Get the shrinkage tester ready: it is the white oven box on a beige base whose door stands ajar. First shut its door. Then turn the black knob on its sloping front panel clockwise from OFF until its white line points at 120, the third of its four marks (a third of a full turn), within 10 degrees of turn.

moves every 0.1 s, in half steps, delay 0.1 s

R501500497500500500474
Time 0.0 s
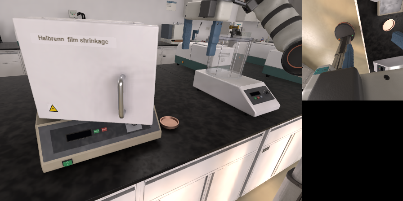C526 R541520369500600500453500588096e589476413

R494498496499504503500
R482496495499510507460
R472494493501516511462
R466494494500520513462
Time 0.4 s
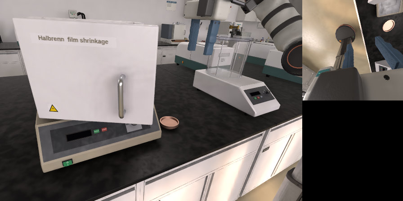C526 R537519369495600500459498591045e588475412

R462496496498522514500
R460496495499524516470
R456494497497526517500
R454494498498528519500
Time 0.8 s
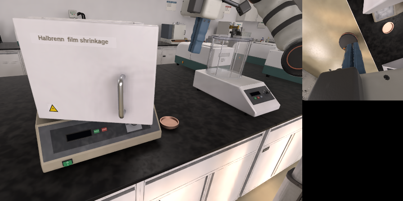C526 R528518368484599500477496597000e587473409

R453494499498528519500
R453496499498528519500
R452496501499530521500
R452494501499530521500
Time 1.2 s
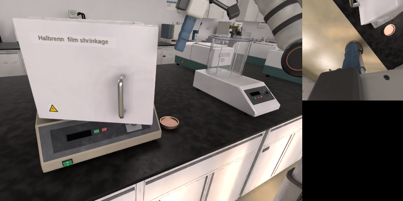C526 R517518369471596504500496600000e586471406

R453494503499528521500
R454494507499528521500
R457494508498528519500
R460494509497526517500
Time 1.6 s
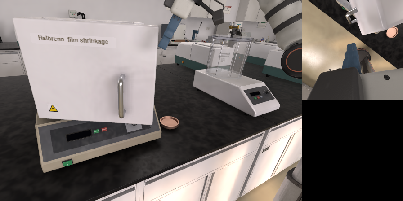C526 R506517370459590511523499597000e584469402

R464496509499524516500
R469496509499522516500
R472496507500520513500
R475498508499518512500
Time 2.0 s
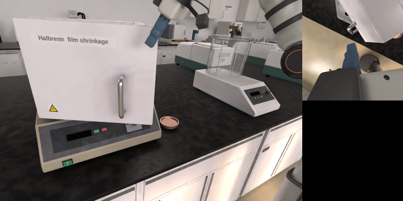C526 R499516373452586518539503592000e581468398

R485498505500512509500
R494498501
hold
hold
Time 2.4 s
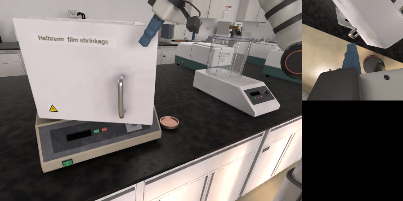C526 R496516374449584520544505590000e580468397

hold
hold
hold
R505498496
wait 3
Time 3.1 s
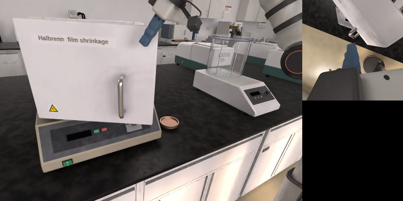C526 R496516373449584520544505590000e581467397

R503500501
R504500507500502500500
R505498515501504502500
R507498519503506501500
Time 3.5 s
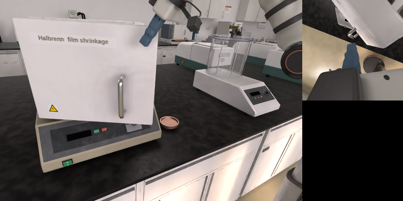C526 R497516375449583521545505589000e581468398

R506500522503508501500
R505500524503508501500
R503498525503508501500
R505500529503510501500
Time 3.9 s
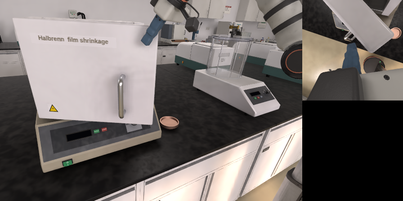C526 R497516381450583525550504586000e581470401

R506500530505510502500
R505498533505510502500
R505498533503512501500
R503500534503512501500
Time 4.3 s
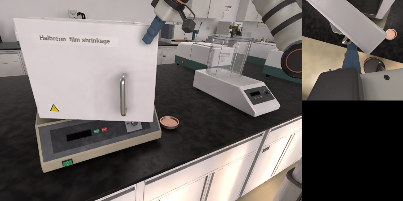C526 R498516389451582531557502582000e582472405

R502500537505512502500
R503500538505512502500
R505500538505512502500
R503500538505512502500
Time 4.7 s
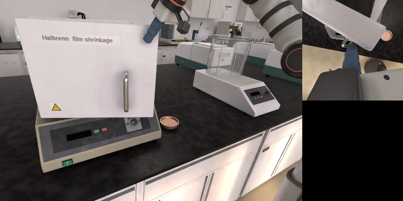C526 R498516398453580538564501577000e582475408

R501498539504512503500
R500498540504514503500
R500498540505514502500
R501498538504512500500
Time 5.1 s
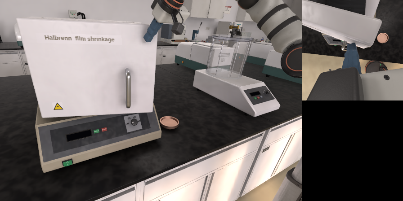C526 R498516407456578545571500570000e581478411

R500498536504512500500
R497498535505512502500
R497498535504512503500
R497498535504512503500
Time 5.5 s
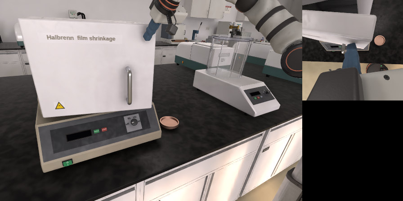C526 R497516417460576551578499563000e580480413

R496498533505510502500
R495500531505510502500
R494500529504510503500
R495500527503510501500
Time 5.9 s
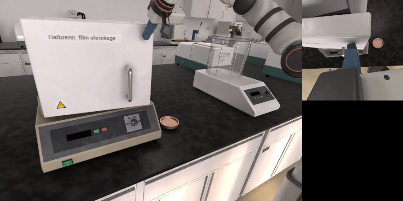C526 R496516423463574556582498557000e579482413

R495498527503510501500
R494498525504508503500
R495498522504506503500
R498498519503506501500
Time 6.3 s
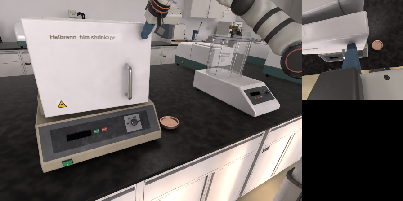C526 R494516430465573559585498552000e577482412

R499500516503506501500
R499498507
R500498500
hold
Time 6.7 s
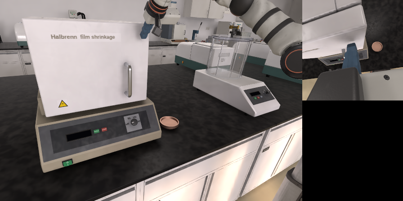C526 R494516432467572561587498550000e576482412

hold
R501498502
R500498504
R498498505
R496498506
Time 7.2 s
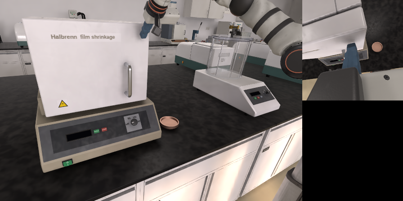C526 R493516433467572561587498550000e576483412

R497498508
R499500507
R498500505
R497500508
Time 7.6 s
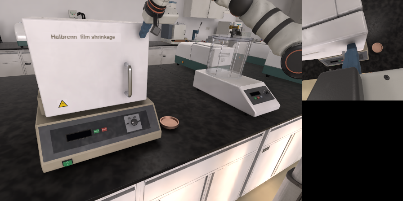C526 R492516434467572561587498550000e576483411

hold
hold
R504498489502500499500
R511498468504498500500
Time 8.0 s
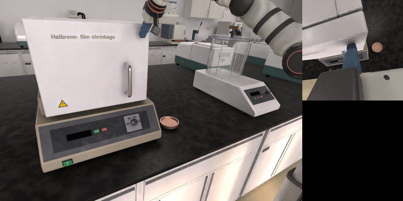C526 R493516434467572561587498550000e575483411

R517498449505496497500
R520498437505496497512
R517504434505496497500
R510512437507494496525
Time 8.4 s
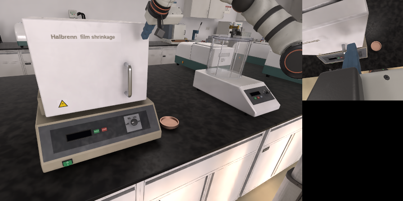C526 R496516422466570563585494552010e577479408

R499520443507494496500
R492524446505494497515
R486528453505494497500
R482532460505494497516
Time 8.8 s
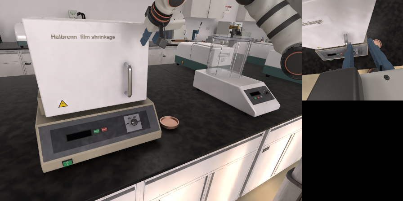C526 R494522411465567566583489555040e573475400

R480536468505494497500
R479536475505494497500
R482534482504494498500
R487528486502496499500
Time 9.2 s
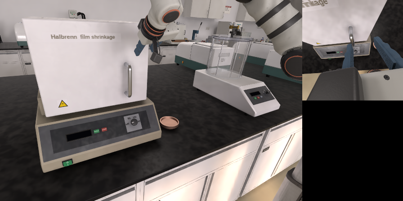C526 R489530405464565567580485557054e568475393

R495516494502498499500
hold
hold
hold
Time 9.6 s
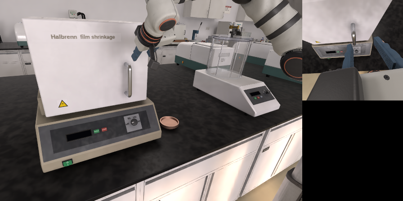C526 R488532404464564568580484558054e566476391

hold
hold
R501500497
R503506496e499510503
R504516498e501520502
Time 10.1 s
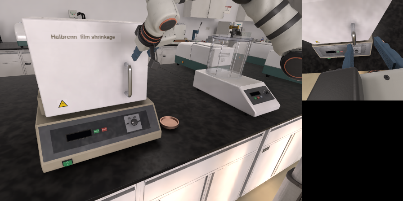C526 R488532404464564567580484558054e566476391

R502526499e499530503
R502534499e499538503
R504542498e499544503
R504550498e497546504
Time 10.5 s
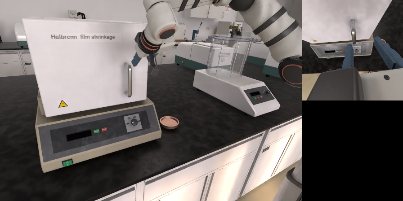C526 R488539404464564567580484558054e566484391

R502546499e496544502
R502540499e499542503
R504538498e499542503
R504538498e499542503
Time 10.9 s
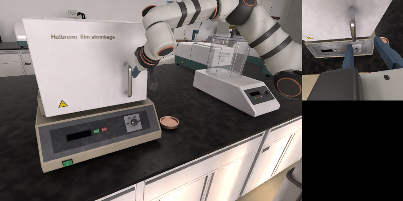C526 R488551404464564567580484558054e566493392

R504538498e499542503
R502538499e499542503
R502538499e499542503
R504538498e499542503
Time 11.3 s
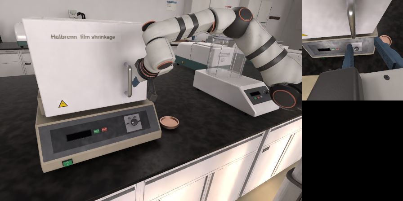C526 R488559404464564567580484558054e566502392

R504540498e499542503
R501538497e498542501
R501538497e498542501
R504540498e499542503
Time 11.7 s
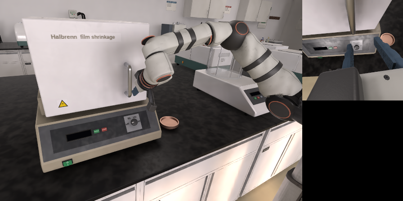C526 R488569404464564567580484558054e566511391

R504536498e502542504
R502538499e499544503
R502540499e499544503
R502540499e499542503
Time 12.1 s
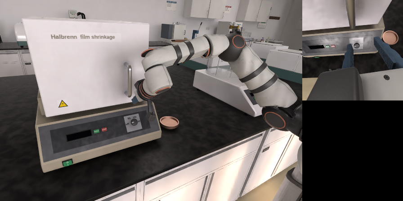C526 R488577404464564567580484558054e566521392

R502538499e499542503
R504538498e499542503
R504540498e499542503
R502538499e499542503
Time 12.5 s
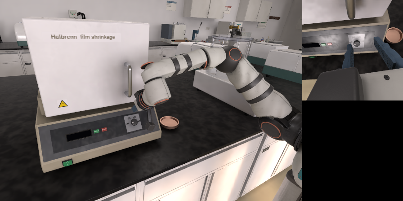C526 R488586404464564567580484558054e566530392

R502532499e501540502
R502524499e503536501
R504514498e501524502
hold
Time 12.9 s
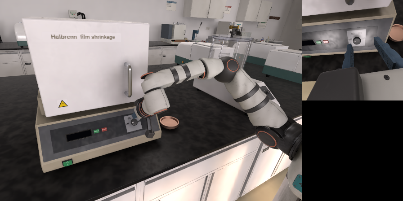C526 R488593404464564567580484558054e566537392

hold
R501500497
hold
R502500499
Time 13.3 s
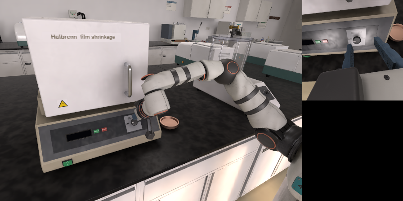C526 R488593404464564568580484558054e566537391

R502502499500500500493
R499510503
R494520505
R493526508
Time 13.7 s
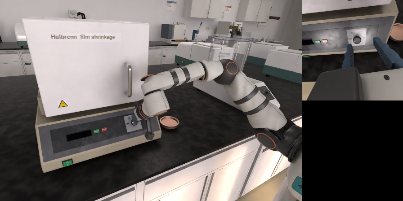C526 R488595405464564567580484558047e565538391

R492528511
R492528511
R492526511
R491522509
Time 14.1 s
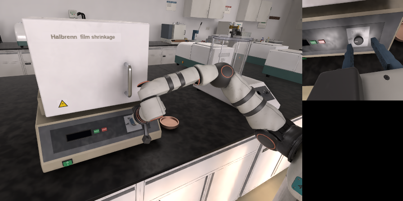C526 R485601407464564568580484558047e562541392

R493518508
R495514509
R499508507
R502504504
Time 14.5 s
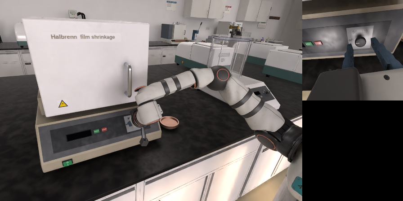C526 R483605410464564567580484558047e561543392

hold
hold
hold
R499500503
R499504507500500500496
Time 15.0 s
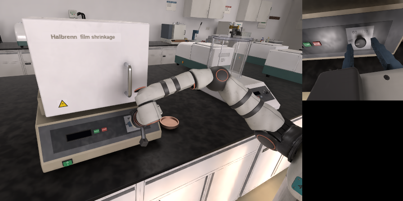C526 R483606410464564567580484558047e561544392

R500506509
R500506509500500500492
R502504508
R504504507501500502497
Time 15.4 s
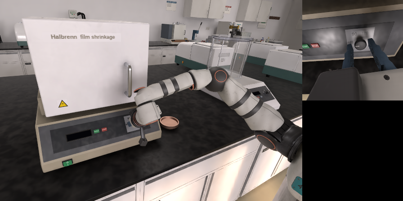C526 R483607412464565567580484558039e560545393

R503502505
R502502504
R503500501
hold
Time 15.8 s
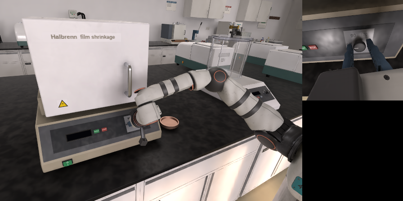C526 R483608414464564568580484558036e560545394

hold
R502498499500500500463
hold
hold
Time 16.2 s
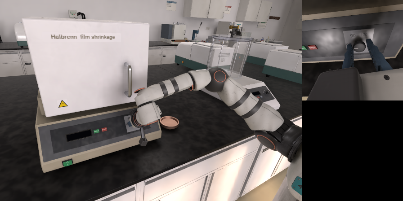C526 R483608414464564568580484558031e561545394

hold
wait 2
R501498497498504505500
R500498500494510510500
R500496500493512512500
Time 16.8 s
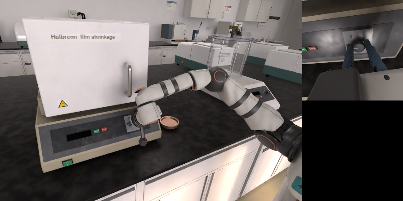C526 R483608414464564568583488555031e561545395

R502496499492514515500
R502496499491516518500
R502496499491516518500
R503496501491516518500
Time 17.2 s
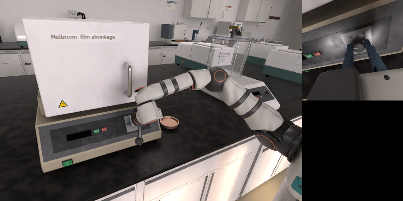C526 R483607414464564568590505544031e561545395

R503496501489518519500
R503496501490518520500
R502496499488520521500
R502496499488520521500
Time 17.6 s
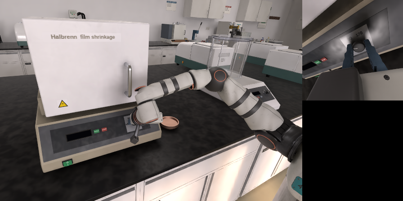C526 R483606415463564568593520531031e561545395

R503496501486522522500
R503496501486522522500
R503496501486522522500
R503496501487524524500
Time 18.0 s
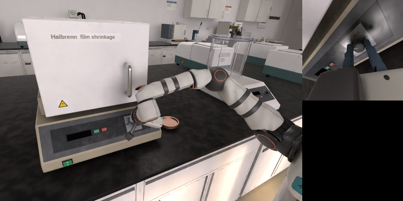C526 R483606416463564567591539512031e561545396

R503496501487524524500
R503496501485524525500
R505496502485524525500
R505496502487524524500
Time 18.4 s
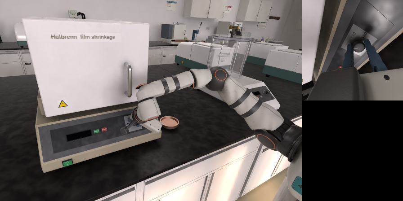C526 R483605417463564568582557491031e562545397

R505496502486522522500
R505496502485524525500
R505498502485524525500
R505498502486522522500
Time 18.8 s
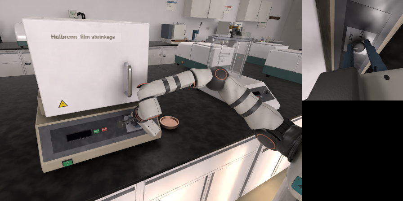C526 R484605417463564568564570469031e563545398

R504498500486522522500
R504498500486522522500
R504498500486522522500
R504498500486522522500
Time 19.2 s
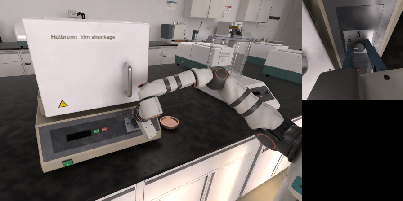C526 R485604418463564568546576454031e563545399

R506498499487520520500
R504500500487518520500
R504500500487518520500
R504500500488518517500
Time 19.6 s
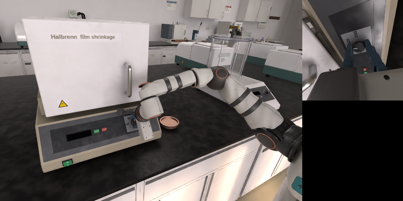C526 R486604418463564568526577442031e564545400

R504500500488516517500
R504500500490514516500
R506500499491514513500
R506500499491512513500
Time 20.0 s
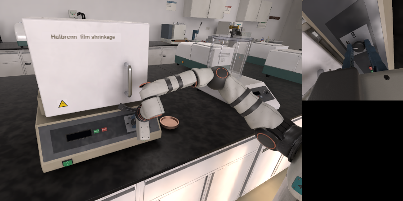C526 R486604419464564568509575434031e565546401

R504500498492510511500
R504500498495506504500
hold
hold
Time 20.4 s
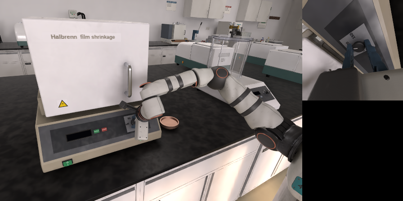C526 R487605419464564568502573432031e565546402

R504500498498500501519
hold
hold
R502500499499500498500
R501498497499500498505
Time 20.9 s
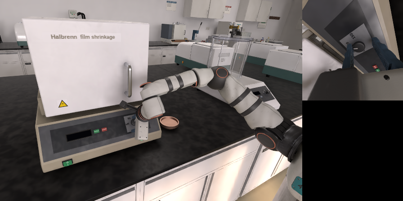C526 R487605419464564568501573432050e565546402

R504494498
R504488498500500500510
R506486495
R510484488500500500515
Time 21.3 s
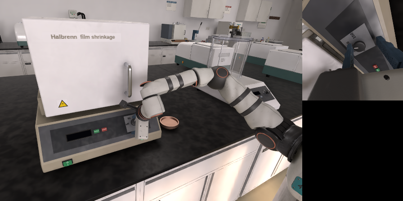C526 R487603419464564567502573431065e566545402

R515478481
R517474476500500500517
R522470472
R524466468
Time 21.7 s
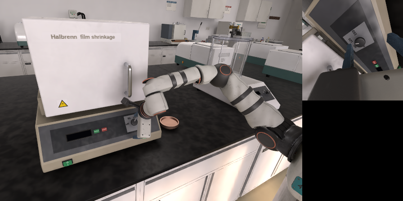C526 R490598414464565567502573431096e568541402

R524466468
R525466470
R526466472
R526470472
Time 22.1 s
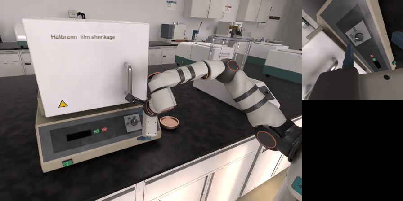C526 R495591408464565567502573431096e572536400

R523474475
R520478481
R512488488
hold
